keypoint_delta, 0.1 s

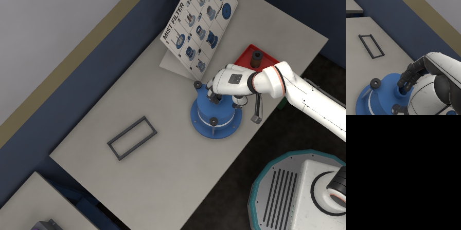R 74 1209 446, 0 100 0, -90 0 43, 43, tips 22 34 176, 34 98 178, 9 99 178, -14 57 94, -30 56 85. Camera 2308, -9 95 31, 100 9 0

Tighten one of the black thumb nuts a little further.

R508500511507501507492501492t500500500m500500500r500500500l500500500
